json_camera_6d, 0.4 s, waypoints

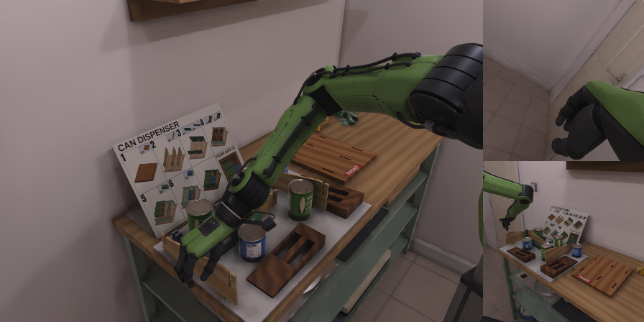R -96 251 768, -21 91 37, -79 6 -61, 19, tips 15 29 124, 23 63 125, 6 63 125, -10 40 66. Base. Camera 1541, -2 -86 -52
{"arm": {"position": [-0.096, 0.251, 0.768], "rotation": [0.575, 0.418, -0.703, -0.790, 0.062, -0.610], "gripper": 0.019, "thumb": [0.015, 0.029, 0.124], "index": [0.023, 0.063, 0.125], "middle": [0.006, 0.063, 0.125], "ring": [-0.010, 0.040, 0.066]}, "base": [0.000, 0.000, 0.000]}

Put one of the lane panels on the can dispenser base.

{"arm": {"position": [-0.096, 0.182, 0.861], "rotation": [0.697, 0.162, -0.698, -0.696, 0.385, -0.606], "gripper": 0.020, "thumb": [0.015, 0.029, 0.125], "index": [0.024, 0.064, 0.126], "middle": [0.006, 0.064, 0.125], "ring": [-0.010, 0.040, 0.066]}, "base": [0.000, 0.000, 0.000]}
